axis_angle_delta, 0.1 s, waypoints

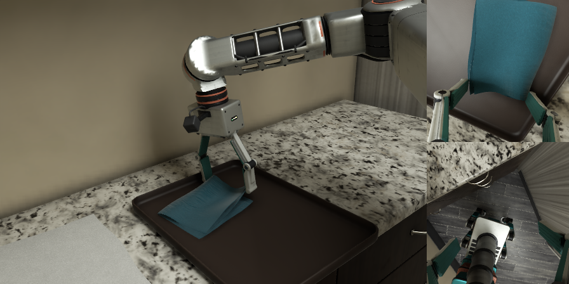R 418 29 1159, 0 0 -100, 51 -86 0, 144. L 436 628 952, -2 -13 -99, 56 82 -12, 112. Camera -339 528 1376, 91 15 -39, 14 -99 -5

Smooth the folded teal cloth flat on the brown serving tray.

right position: 0.0 0.0 0.0; rotation: -0.07 -0.02 -1.00 0.3; gripper: 14.4
left position: 0.0 0.0 -0.2; rotation: 0.88 -0.47 0.01 0.3
